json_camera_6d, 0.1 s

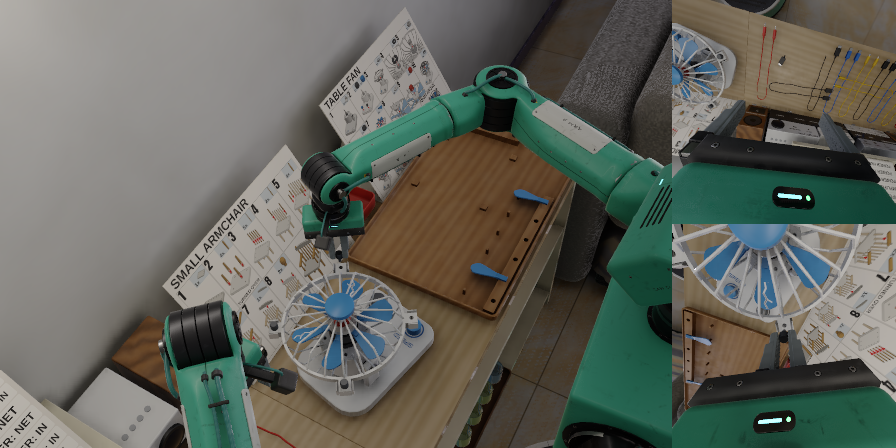R 5 53 1380, 10 64 77, -99 9 6, 13. L -130 261 969, 11 64 76, -47 71 -52, 110. Base. Camera 1322, -10 -64 -76
{"right": {"position": [0.005, 0.053, 1.380], "rotation": [0.027, 0.768, -0.640, -0.995, 0.085, 0.060], "gripper": 0.013}, "left": {"position": [-0.130, 0.261, 0.969], "rotation": [0.875, 0.306, -0.376, -0.473, 0.708, -0.524], "gripper": 0.110}, "base": [0.000, 0.000, 0.000]}

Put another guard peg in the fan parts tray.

{"right": {"position": [0.005, 0.052, 1.378], "rotation": [0.027, 0.768, -0.640, -0.995, 0.085, 0.060], "gripper": 0.000}, "left": {"position": [-0.130, 0.261, 0.969], "rotation": [0.875, 0.307, -0.376, -0.473, 0.708, -0.525], "gripper": 0.110}, "base": [0.000, 0.000, 0.000]}
